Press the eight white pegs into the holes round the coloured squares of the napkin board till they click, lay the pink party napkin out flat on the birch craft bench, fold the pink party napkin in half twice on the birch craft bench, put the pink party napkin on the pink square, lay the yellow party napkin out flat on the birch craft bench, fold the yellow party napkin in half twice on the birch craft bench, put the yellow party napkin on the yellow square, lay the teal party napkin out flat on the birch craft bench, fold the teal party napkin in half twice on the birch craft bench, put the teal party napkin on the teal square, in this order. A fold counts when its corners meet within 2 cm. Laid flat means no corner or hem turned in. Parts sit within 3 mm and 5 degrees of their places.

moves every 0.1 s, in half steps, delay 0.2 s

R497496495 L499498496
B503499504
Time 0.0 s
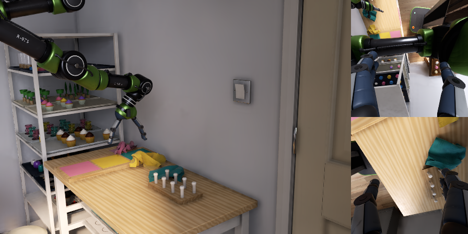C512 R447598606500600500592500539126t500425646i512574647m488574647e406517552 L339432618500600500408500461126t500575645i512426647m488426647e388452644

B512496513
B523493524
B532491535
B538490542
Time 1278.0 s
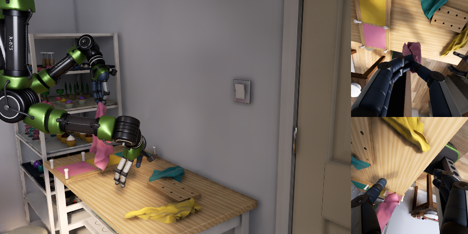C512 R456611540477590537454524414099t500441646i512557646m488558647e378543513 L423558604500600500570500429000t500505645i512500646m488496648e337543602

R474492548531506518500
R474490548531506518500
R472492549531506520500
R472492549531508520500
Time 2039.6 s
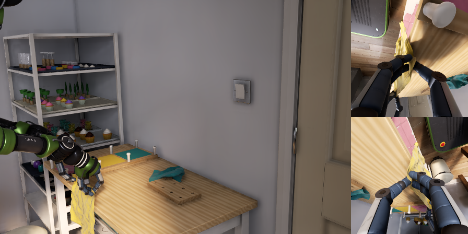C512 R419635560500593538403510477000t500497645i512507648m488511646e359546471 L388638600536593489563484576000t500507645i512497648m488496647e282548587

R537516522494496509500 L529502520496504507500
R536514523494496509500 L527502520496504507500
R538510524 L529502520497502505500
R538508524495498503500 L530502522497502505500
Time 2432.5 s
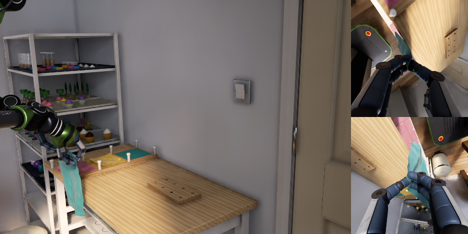C512 R406602551509590544404518481000t500494643i512505645m488505645e365534442 L375601592544590496590456502000t500504645i512496647m488497647e255535574

R500516500 L502516502
R500516500 L500514500
R500514500 L500514500
R500514500 L500514500
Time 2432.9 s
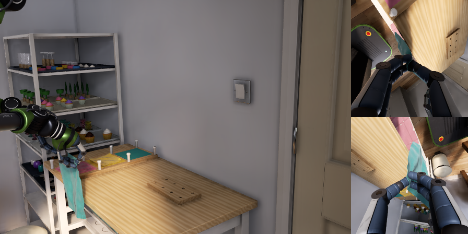C512 R407604551509590544404519481000t500494643i512505645m488505645e365535442 L376604593544590496590456502000t500504645i512496647m488497647e256535574

R500514500498500502500 L500516500
R502514500 L500516500
R502514502 L500514500
R502514502 L500514500
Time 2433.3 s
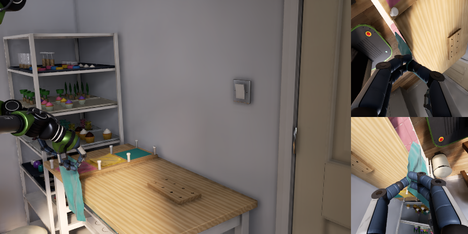C512 R406607551508590543404518481000t500494643i512505645m488505645e365535443 L376607592544590496590456502000t500504645i512496647m488497647e256536575

R500514502 L500514500
R500514500 L500514500500500502500
R500514500 L500514500
R500514500 L500514500
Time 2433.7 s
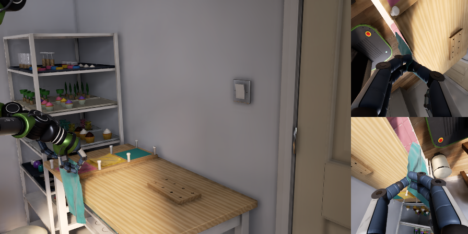C512 R407609551508590543403518481000t500494643i512505645m488505645e365536444 L376609592544590496590456502000t500504645i512496647m488497647e257536575

R500514500 L500514500
R500514500 L502514502
R500514500 L502514502
R500514500 L502514500498500500500
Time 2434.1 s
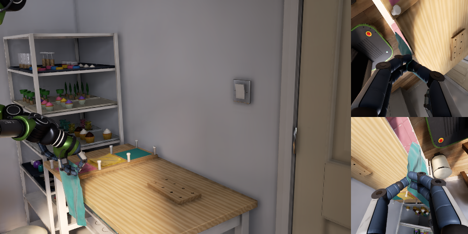C512 R407612551508590543403518481000t500494643i512505645m488505645e365536445 L376612592543590496590457502000t500504645i512496647m488497647e258537576

R500514500500498502500 L500514500
R500510500
hold
R500502500500500500500 L500502500
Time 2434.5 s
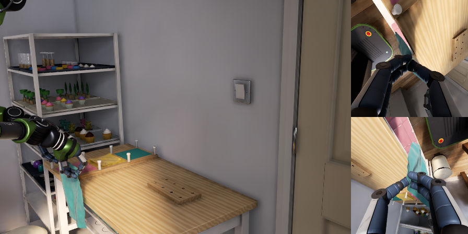C512 R407614551508590543403517481000t500494643i512505645m488505645e365537445 L376614592543590496590457502000t500504645i512496647m488497647e259538575

hold
hold
hold
hold
